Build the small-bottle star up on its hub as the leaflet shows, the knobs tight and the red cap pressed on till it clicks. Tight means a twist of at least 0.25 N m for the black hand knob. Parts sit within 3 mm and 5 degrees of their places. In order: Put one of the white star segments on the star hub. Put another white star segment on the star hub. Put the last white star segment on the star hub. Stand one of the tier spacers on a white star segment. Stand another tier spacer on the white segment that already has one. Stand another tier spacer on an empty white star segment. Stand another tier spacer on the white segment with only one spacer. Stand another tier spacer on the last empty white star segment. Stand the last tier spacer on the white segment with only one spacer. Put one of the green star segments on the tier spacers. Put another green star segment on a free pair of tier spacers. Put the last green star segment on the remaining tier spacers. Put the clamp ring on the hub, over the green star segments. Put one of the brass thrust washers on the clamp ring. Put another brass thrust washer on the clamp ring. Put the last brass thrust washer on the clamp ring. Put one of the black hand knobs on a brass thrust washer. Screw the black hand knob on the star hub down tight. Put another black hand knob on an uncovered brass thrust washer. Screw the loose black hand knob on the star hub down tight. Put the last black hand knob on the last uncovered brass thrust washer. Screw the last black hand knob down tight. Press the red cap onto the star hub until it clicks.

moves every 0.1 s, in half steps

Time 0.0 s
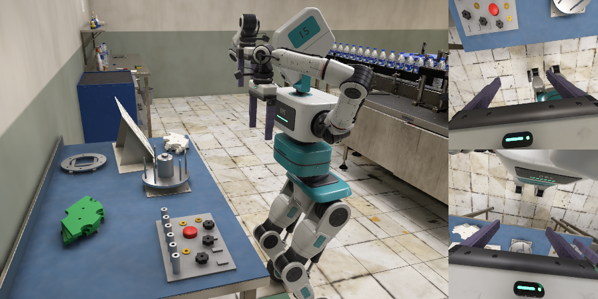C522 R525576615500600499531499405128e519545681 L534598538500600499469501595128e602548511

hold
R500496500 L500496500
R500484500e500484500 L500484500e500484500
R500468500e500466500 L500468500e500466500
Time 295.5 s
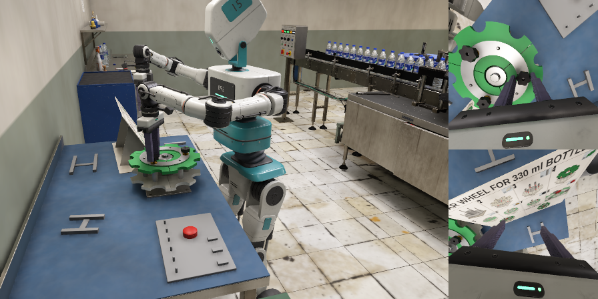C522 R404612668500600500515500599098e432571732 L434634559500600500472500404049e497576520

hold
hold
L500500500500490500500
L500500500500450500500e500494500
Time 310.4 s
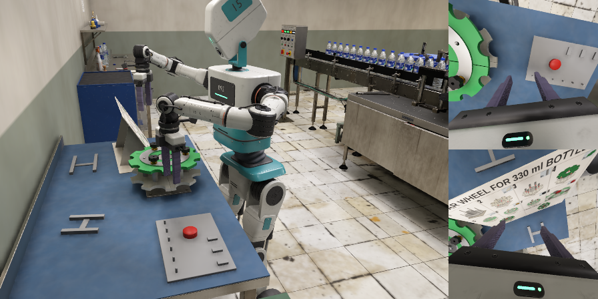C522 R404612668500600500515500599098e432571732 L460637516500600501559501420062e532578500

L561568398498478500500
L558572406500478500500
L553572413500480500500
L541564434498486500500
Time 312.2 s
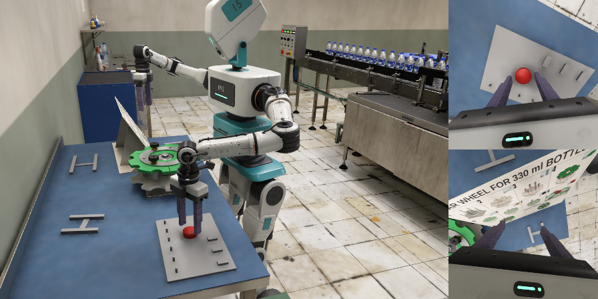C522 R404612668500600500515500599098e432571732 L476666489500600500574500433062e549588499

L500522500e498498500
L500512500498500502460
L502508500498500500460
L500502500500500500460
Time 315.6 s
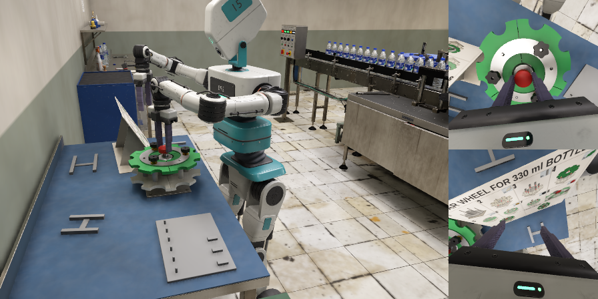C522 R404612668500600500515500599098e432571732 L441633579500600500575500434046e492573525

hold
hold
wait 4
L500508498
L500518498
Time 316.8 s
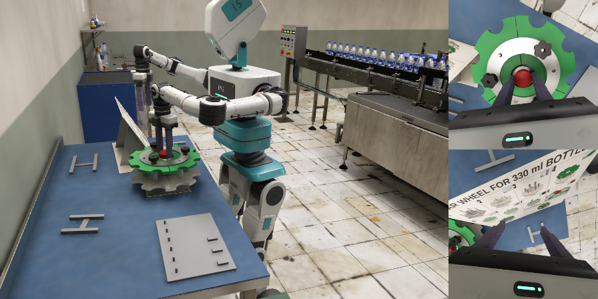C522 R404612668500600500515500599098e432571732 L441638579500600500575500434046e493576525

L500514500
L500518500
hold
hold
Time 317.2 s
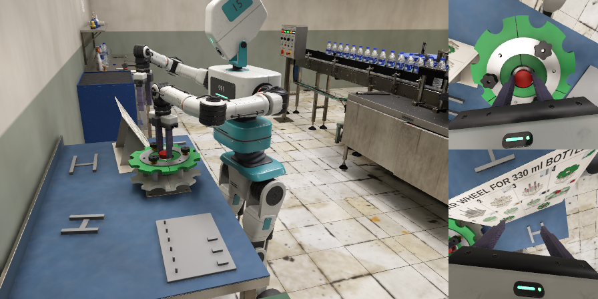C522 R404611668500600500515500599098e432571732 L441638579499600500575500434046e492576525

L498510498
L498504498
L498500498
L498496500
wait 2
L500500500
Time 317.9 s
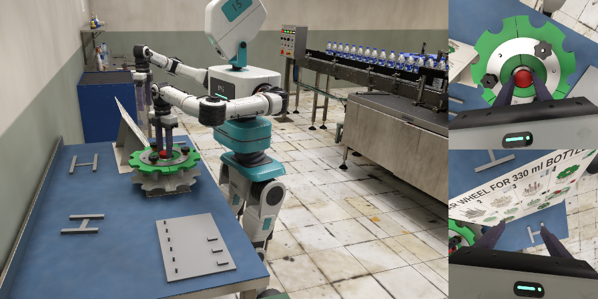C522 R404611668500600500515500599098e432571732 L441638579500600500575500434046e492576525

hold
hold
hold
L500500500500500500514
L500500500500500500512
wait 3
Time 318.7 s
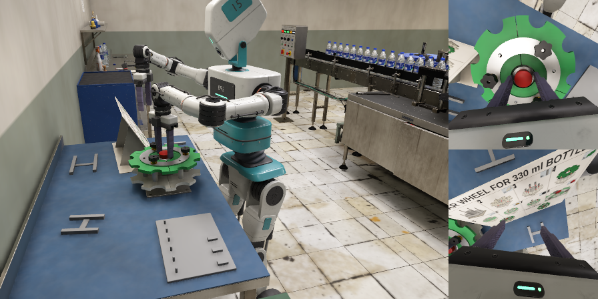C522 R404612668500600500514500599098e432571732 L441638579500600500575500434058e492576525

hold
L500494500
L502476498
L513456491
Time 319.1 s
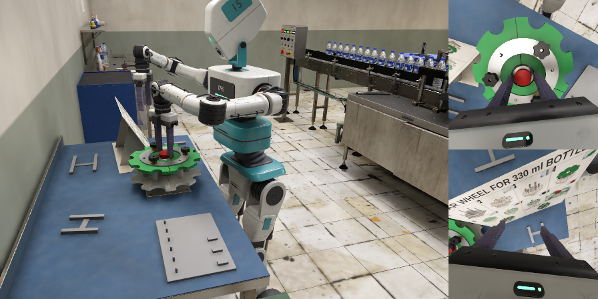C522 R404612668500600500515500599098e432571732 L442636579500600500575500434058e493575525

L538444478
L566440465
L587446453
L602452446500500498500
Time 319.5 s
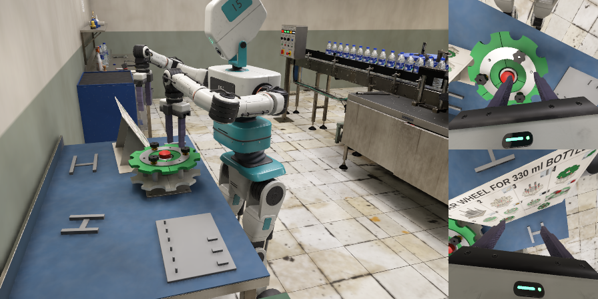C522 R404612668500600500515500599098e432571732 L457622570499600500575501434058e502570516

L608462443e597470442
L608470443e610460447
L606476445
L596480452
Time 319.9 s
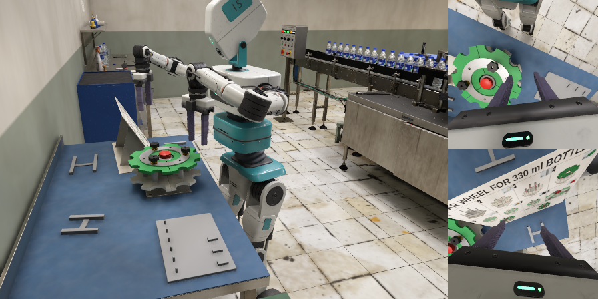C522 R404612668500600500515500599098e432571732 L480616558499600500575501434058e525565504

L574486463
L551492475
L530496485
L515498492
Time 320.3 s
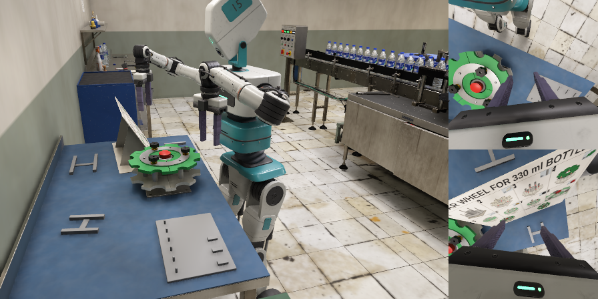C522 R404612668500600500515500599098e432571732 L490614553499600500575501434058e538566500

hold
hold
hold
hold
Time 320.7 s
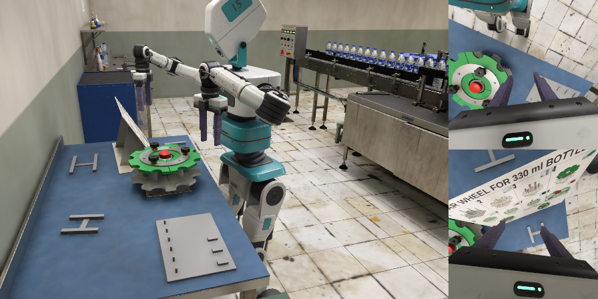C522 R404612668500600500515500599098e432571732 L490614553500600500575500434058e539566500

hold
hold
hold
hold
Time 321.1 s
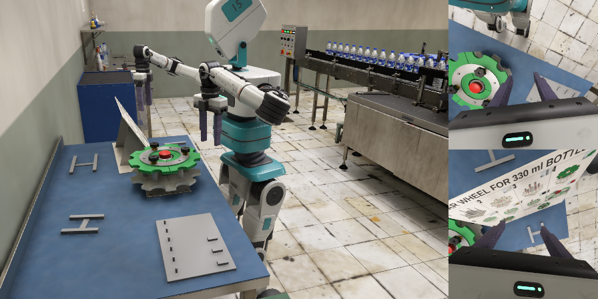C522 R404612668500600500515500599098e432571732 L490614553500600500575500434058e539566500

hold
hold
hold
hold
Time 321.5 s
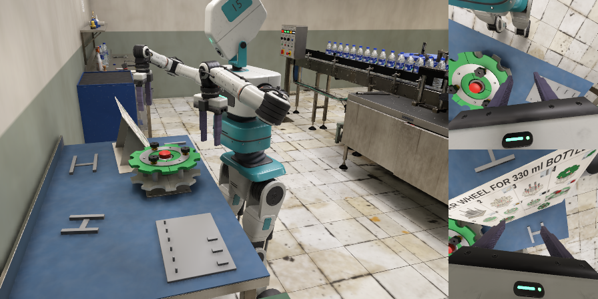C522 R404612668500600500515500599098e432571732 L490614553500600500575500434058e539566500

done
